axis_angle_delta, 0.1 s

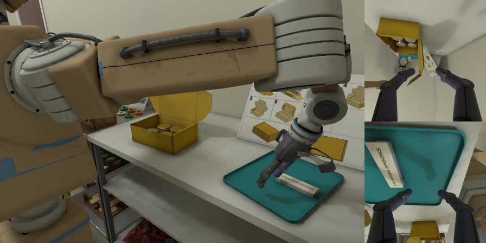R 407 -458 846, 8 38 -92, -98 22 0, 54, tips 0 -36 146, 0 35 146. L 563 214 1015, 15 -85 -51, 98 21 -6, 43, tips 0 30 146, 0 -30 147. Base. Camera -102 -608 1178, 71 62 -33, 65 -76 -3

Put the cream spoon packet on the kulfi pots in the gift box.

right position: 2.9 -2.0 0.2; rotation: -0.98 0.19 -0.01 5.3; thumb: 0.0 0.0 0.0; index: 0.0 0.0 0.0
left position: 0.0 0.0 0.0; rotation: -0.98 0.17 -0.02 0.1; gripper: 4.3; thumb: 0.0 0.0 0.0; index: 0.0 0.0 0.0
base: 0.0 0.0 0.0
